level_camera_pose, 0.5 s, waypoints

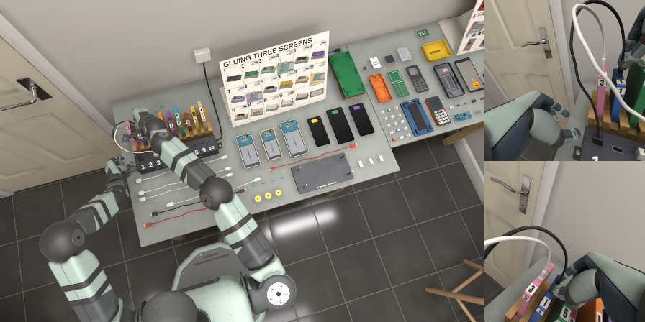R -352 1076 424, -39 92 -10, -30 -3 95, 1, tips 12 29 104, 13 48 105, 6 38 53, -8 36 47. L -402 1148 311, 30 79 54, 88 0 -48, 14, tips 13 -21 105, 13 -58 105, 5 -37 62, -8 -34 55. Base. Camera 1253, 2 96 26, 100 -2 0
R412769356461592490470497595001t500500500i500500500m500500500r500500500 L400787328530579554588500452014t500500500i500500500m500500500r500500500 B500500500

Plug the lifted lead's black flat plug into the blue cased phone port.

R412769356461592490470497595000t500507498i501492498 L399787328530579554588500452014
